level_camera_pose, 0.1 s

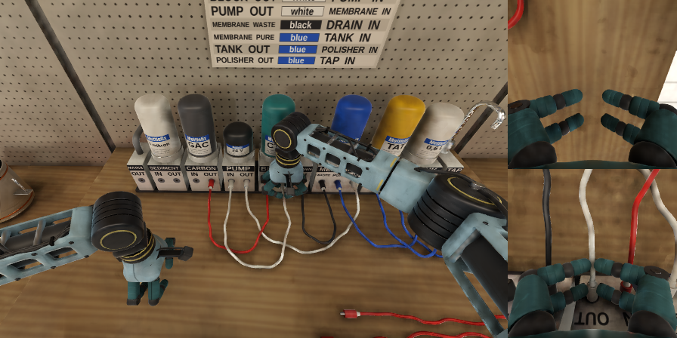R 82 524 421, 0 100 2, -100 0 -1, 2, tips 19 -9 109, 19 10 109, -19 13 108, -19 -13 108. L -202 526 194, 0 100 0, -1 0 -100, 22, tips 19 19 109, 19 -19 109, -19 -19 109, -19 19 109. Base. Head 0 45. Camera 570, 0 71 70, 100 0 0
R521631355500600502400500499002t500500500i500500500m500500500r500500500 L450631298500600500499500400022t500500500i500500500m500500500r500500500 B500500500 E500500

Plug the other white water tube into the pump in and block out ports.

R521631355500600502400500499016t500492500i500507500m500504501r500496501 E500499
